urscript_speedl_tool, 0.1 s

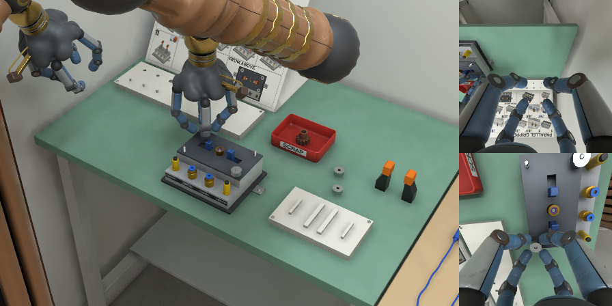R -55 1019 1258, 0 100 0, -99 0 -10, 30, tips 0 -25 179, 24 -1 179, 0 25 178, -25 0 179. L -333 881 1280, 26 88 39, -94 33 -12, 50, tips 0 35 179, 35 0 179, 0 -35 179, -34 0 179. Base. Camera 1102, 0 66 75, 100 0 0

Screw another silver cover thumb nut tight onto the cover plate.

speedl(in_tool([-0.002, 0.003, -0.002, -0.01, 0.00, -1.97]), a=5) # right
rq_move(216) # right
set_thumb([0.000, 0.000, 0.000]) # right
set_index([0.000, 0.000, 0.000]) # right
set_middle([0.000, 0.000, 0.000]) # right
set_ring([0.000, 0.000, 0.000]) # right
speedl(in_tool([0.000, 0.000, 0.000, 0.00, 0.00, 0.00]), a=5) # left
rq_move(191) # left
set_thumb([0.000, 0.000, 0.000]) # left
set_index([0.000, 0.000, 0.000]) # left
set_middle([0.000, 0.000, 0.000]) # left
set_ring([0.000, 0.000, 0.000]) # left
set_base([0.000, 0.000, 0.00])
